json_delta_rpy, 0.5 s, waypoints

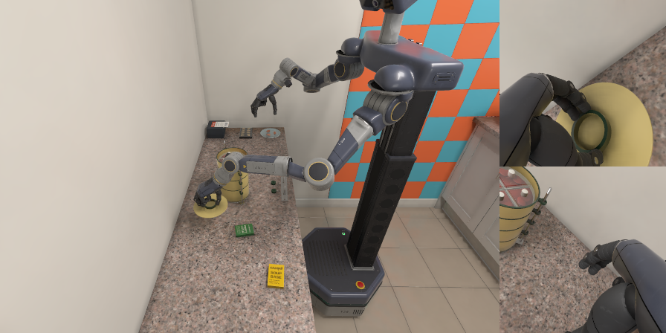R 454 -201 322, 0 0 -100, 99 17 0, 83, tips 15 -2 124, 24 96 126, 7 96 125, -10 40 66, -21 39 60. L 684 226 125, -1 0 -100, -100 -1 1, 44, tips 15 -17 124, 24 -77 125, 6 -75 125, -10 -43 56, -22 -41 50. Base. Camera 474 1012 872, 4 -81 -58, -100 -3 -3

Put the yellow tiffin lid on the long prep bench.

{"right": {"position": {"x": -0.1, "y": -0.1, "z": 0.0}, "rotation": {"roll": 0.1, "pitch": 0.0, "yaw": 0.0}, "grip": 0.86, "thumb": {"thumb_x": 0.1, "thumb_y": 0.0, "thumb_z": 0.0}, "index": {"index_x": -0.1, "index_y": -0.4, "index_z": 0.0}, "middle": {"middle_x": 0.0, "middle_y": 0.2, "middle_z": 0.0}, "ring": {"ring_x": -0.1, "ring_y": 0.3, "ring_z": -0.8}, "little": {"little_x": -0.2, "little_y": -0.1, "little_z": -0.3}}, "left": {"position": {"x": 4.7, "y": 2.8, "z": -60.6}, "rotation": {"roll": 0.0, "pitch": -0.2, "yaw": 0.1}, "grip": 0.31, "thumb": {"thumb_x": 1.8, "thumb_y": -19.7, "thumb_z": -4.0}, "index": {"index_x": -0.9, "index_y": 11.5, "index_z": -2.0}, "middle": {"middle_x": -0.2, "middle_y": 8.7, "middle_z": -2.9}, "ring": {"ring_x": -0.2, "ring_y": 0.6, "ring_z": 0.3}, "little": {"little_x": 0.4, "little_y": 0.0, "little_z": 0.0}}, "base": {"forward": 0.1, "left": 0.1, "turn_left": 0.0}}
